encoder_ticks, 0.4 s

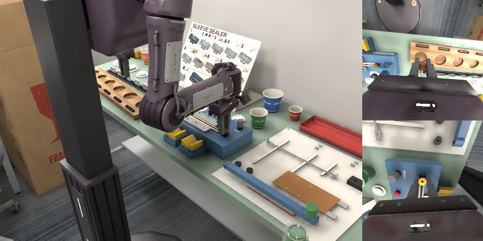R joints -18 5 -5 106 -46 -85 -44, 325 -157 83, 0 0 -100, -99 -12 0, 21. L joints 52 84 -92 132 -61 -28 128, 249 295 186, 0 0 -100, 5 100 0, 17. Torso joints 947. Base. Camera -480 -870 779, 56 65 -52, 73 -68 -6
1841,2107,1986,3250,1519,1077,1553,21,2643,3001,1007,3550,1350,1731,3504,17,947,0,0,2048

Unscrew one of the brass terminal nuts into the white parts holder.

1860,2111,2002,3244,1352,1076,1364,0,2642,3004,1005,3553,1353,1729,3502,0,948,0,0,2048
